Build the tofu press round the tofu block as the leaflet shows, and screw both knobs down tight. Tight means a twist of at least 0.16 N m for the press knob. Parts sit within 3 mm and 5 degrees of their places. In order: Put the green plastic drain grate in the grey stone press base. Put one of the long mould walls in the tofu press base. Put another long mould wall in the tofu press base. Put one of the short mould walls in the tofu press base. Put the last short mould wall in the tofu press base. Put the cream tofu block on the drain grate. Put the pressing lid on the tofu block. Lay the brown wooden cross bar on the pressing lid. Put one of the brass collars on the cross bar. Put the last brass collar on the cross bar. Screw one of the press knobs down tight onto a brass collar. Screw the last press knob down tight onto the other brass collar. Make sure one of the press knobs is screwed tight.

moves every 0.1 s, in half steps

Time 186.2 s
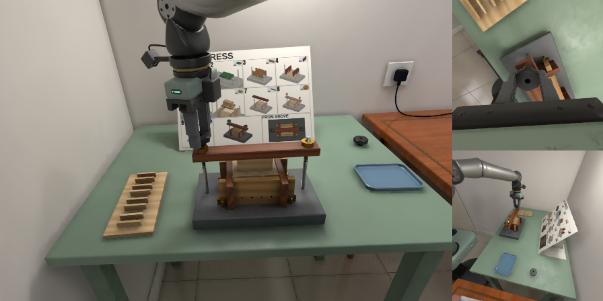C530 R484557361500600498537502593035e557487311

R500500500500500500496
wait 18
R500500500500508500500
R500500500500536500500
R500500500500564500500
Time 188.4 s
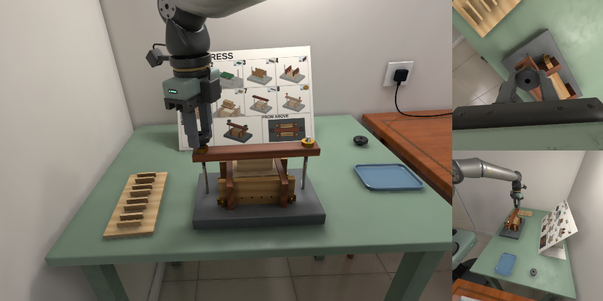C530 R484557361500600498554502584035e557486311

R500500500500572500500
R500500500500554500500
R500500500500534500500
R500500500500526500500
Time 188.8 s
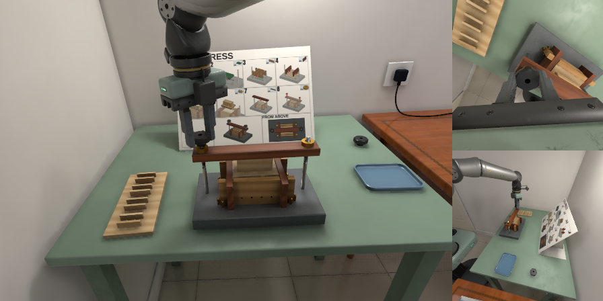C530 R484557361499600498581502559035e556486309

R500500500500526500500
R500500500500526500500
R500500500500524500500
R500500500500524500500
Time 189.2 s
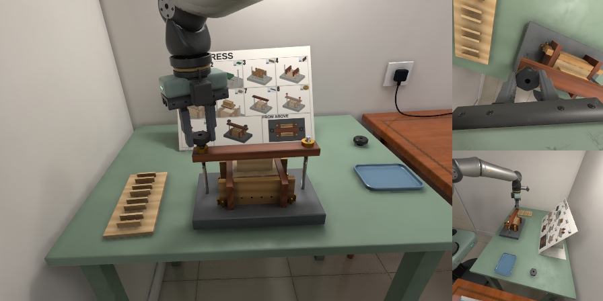C530 R484557361499600498591502542035e555486308

R500500500500526500500
R500500500500526500500
R500500500500526500500
R500500500500526500500
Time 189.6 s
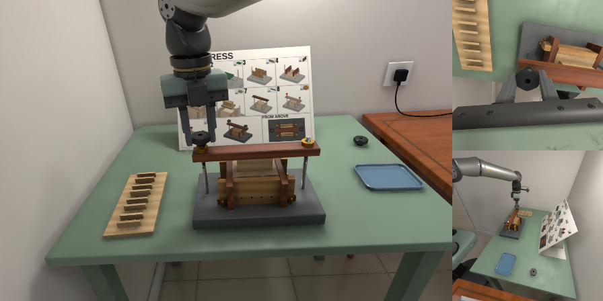C530 R484557360499600499597502523035e555486307

R500500500500526500500
R500500500500526500500
R500500500500526500500
R500500500500524500500
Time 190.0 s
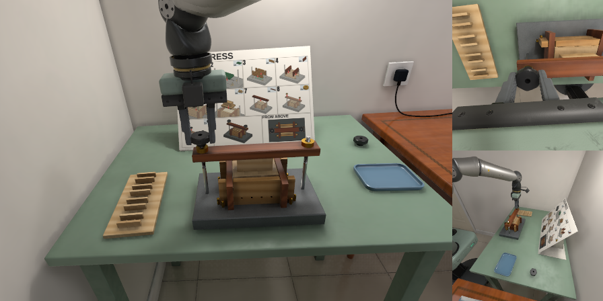C530 R484557360498600499600502505035e554485306

R500500500500524500500
R500500500500526500500
R500500500500532498500
R500500500500550498500
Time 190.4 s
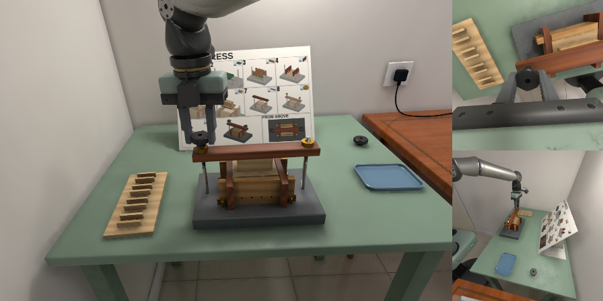C530 R484557360499600500598501479035e553485305

R500500500502568500500
R500500500502576500500
R500500500500576500500
R500500500500576500500
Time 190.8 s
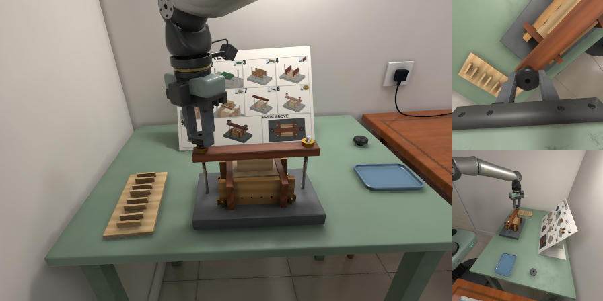C530 R483557360499600501570502429035e551485303

R500500500500578500500
R500500500500578500500
R500500500500578500500
R500500500500578500500
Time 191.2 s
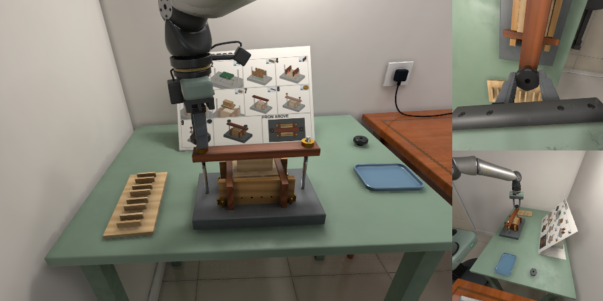C530 R483557360499600501518502402035e549485300

R500500500500576498500
R500500500500576500500
R500500500500570500500
R500500500500542500500
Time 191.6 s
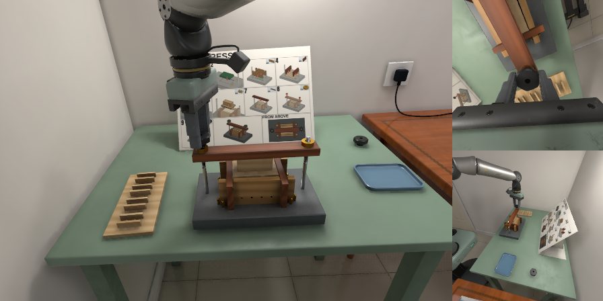C530 R483557360500600501465502406035e547485298

hold
hold
R500500500500500500519
hold
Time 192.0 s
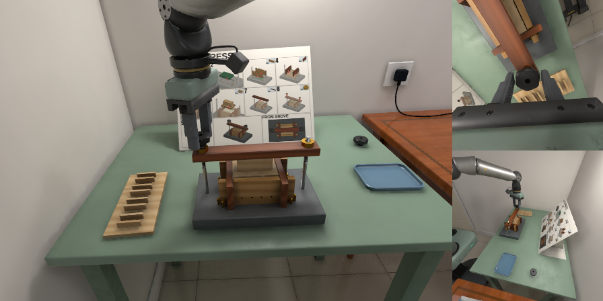C530 R483557360500600502463502407053e547485298

hold
hold
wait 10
R500500500500494500500
R500500500500472500500
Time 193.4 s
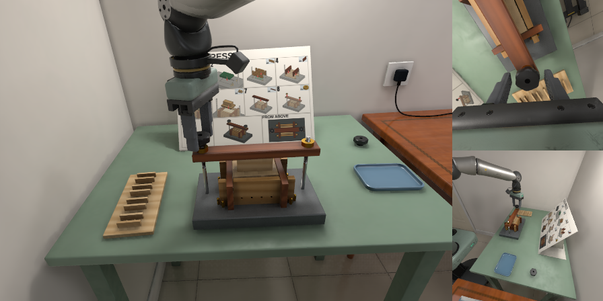C530 R483557360500600502468502405054e547485298

R500500500500450500500
R500500500500442500500
R500500500500440500500
R500500500500440500500
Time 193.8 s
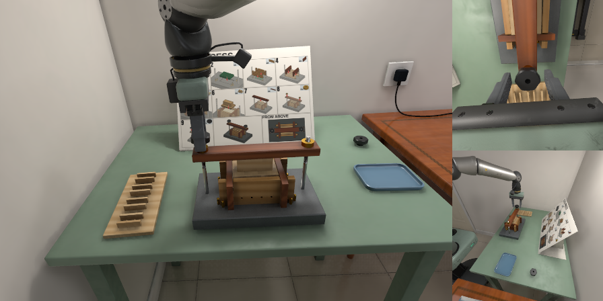C530 R483558360500600502512502401054e548485300

R500500500500440500500
R500500500500440500500
R500500500500440500500
R500500500498440500500
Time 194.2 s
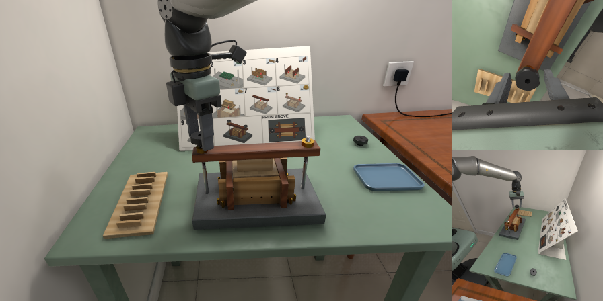C530 R483558360499600501555501417054e550485301

R500500500498440500500
R500500500500440500500
R500500500500442500500
R502500500500442500500
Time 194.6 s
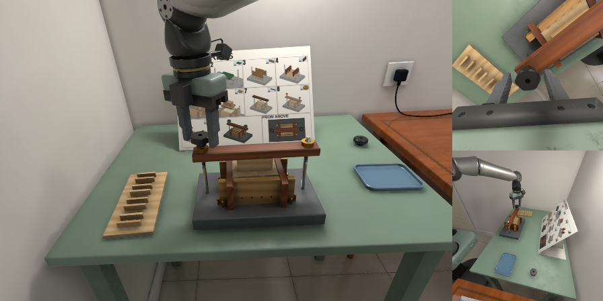C530 R484557360499600500587501450054e551485303

R502500500500440500500
R500500498500440500500
R500500500500440500500
R498500500498440500500
